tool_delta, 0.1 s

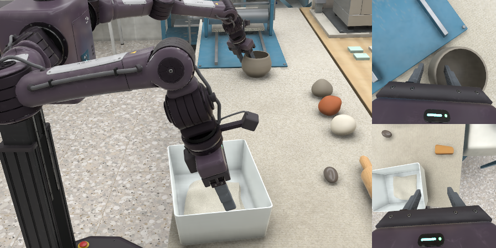R 53 504 663, 30 94 15, 6 14 -99, 68. L 242 671 1799, 36 88 31, 72 -5 -69, 52. Camera 721, -2 48 88, 100 5 0

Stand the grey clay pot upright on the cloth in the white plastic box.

R500500500 L500501500500500500460
